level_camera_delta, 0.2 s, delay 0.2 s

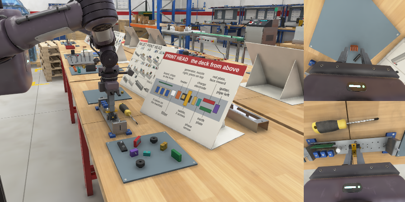R -169 368 941, 0 100 0, 38 0 -92, 13. L -231 384 1283, 0 100 0, 59 0 81, 38. Base. Camera 1329, 0 34 94, 100 0 0

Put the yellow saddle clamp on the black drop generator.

R501500498500500500487 L500500500500500500500 B500500500
